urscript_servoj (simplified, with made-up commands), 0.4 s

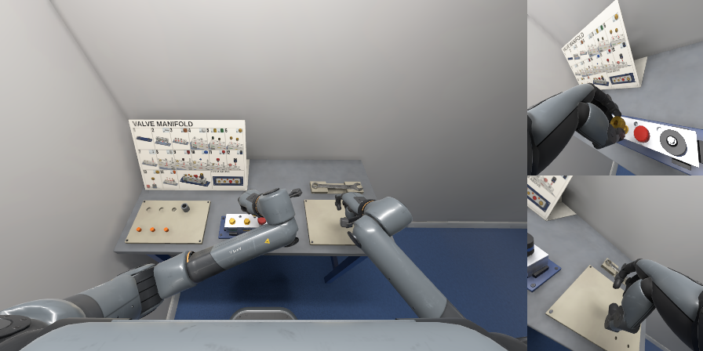R joints -19 39 -18 129 10 -63 34, 433 -270 147, -1 0 -100, 100 1 -1, 16, tips 17 24 107, 26 69 109, 6 44 75, -13 40 66. L joints 20 15 -62 104 -12 -111 103, 448 29 150, 0 0 -100, -73 -68 0, 19, tips 16 -28 123, 25 -64 124, 6 -63 124, -13 -42 57. Torso joints 868. Base. Head 0 52. Camera 126 0 752, 62 0 -78, 0 -100 0
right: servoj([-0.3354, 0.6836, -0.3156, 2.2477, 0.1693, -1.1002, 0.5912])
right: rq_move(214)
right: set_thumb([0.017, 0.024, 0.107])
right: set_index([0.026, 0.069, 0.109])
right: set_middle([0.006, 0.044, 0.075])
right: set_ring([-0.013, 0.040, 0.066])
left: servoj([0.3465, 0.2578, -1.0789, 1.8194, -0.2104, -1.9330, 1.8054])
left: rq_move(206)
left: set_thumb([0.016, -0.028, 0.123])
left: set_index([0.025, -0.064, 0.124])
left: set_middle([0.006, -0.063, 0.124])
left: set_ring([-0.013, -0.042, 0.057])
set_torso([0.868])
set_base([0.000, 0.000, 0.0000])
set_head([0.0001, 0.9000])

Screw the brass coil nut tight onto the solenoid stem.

right: servoj([-0.3351, 0.6825, -0.3173, 2.2481, 0.1674, -1.1009, 0.5919])
right: rq_move(212)
right: set_thumb([0.017, 0.024, 0.108])
right: set_middle([0.006, 0.044, 0.074])
left: servoj([0.4324, 0.0399, -1.1274, 1.5916, -0.2170, -1.9452, 1.8655])
left: rq_move(245)
left: set_thumb([0.019, -0.046, 0.117])
left: set_index([0.024, -0.055, 0.121])
left: set_middle([0.006, -0.054, 0.120])
left: set_ring([-0.013, -0.043, 0.057])
set_base([0.000, 0.000, -0.0002])
set_head([0.0018, 0.8995])
